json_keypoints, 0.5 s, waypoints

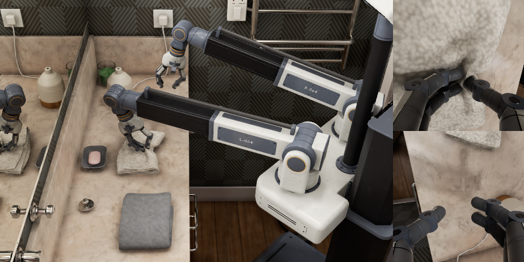R 702 135 173, 19 14 -97, 68 69 24, 34, tips 0 -26 146, 12 25 147, -12 25 147. L 612 355 36, -27 -23 -93, -71 -61 35, 0, tips 0 15 144, 12 -2 145, -12 -1 145. Camera -540 1280 1308, 53 -56 -63, -72 -70 1
{"right": {"points": [678.8, 118.4, 289.8, 683.4, 116.7, 166.9, 720.1, 154.0, 179.5], "thumb": [0.0, -26.0, 145.7], "index": [11.5, 24.9, 146.7], "middle": [-11.5, 25.0, 146.6]}, "left": {"points": [644.7, 382.3, 147.7, 605.0, 348.8, 39.1, 619.1, 361.0, 32.0], "thumb": [0.0, 15.0, 143.9], "index": [11.5, -2.2, 145.0], "middle": [-11.5, -1.2, 145.0]}}

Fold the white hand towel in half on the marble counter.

{"right": {"points": [678.4, 118.4, 290.0, 682.9, 116.6, 167.1, 719.8, 154.1, 179.8], "thumb": [0.0, -26.4, 146.0], "index": [11.5, 25.2, 146.8], "middle": [-11.5, 24.7, 146.7]}, "left": {"points": [630.7, 370.1, 157.2, 584.5, 331.1, 49.6, 626.9, 367.6, 33.9], "thumb": [0.0, 28.7, 145.6], "index": [11.5, -28.6, 146.6], "middle": [-11.5, -28.3, 146.5]}}
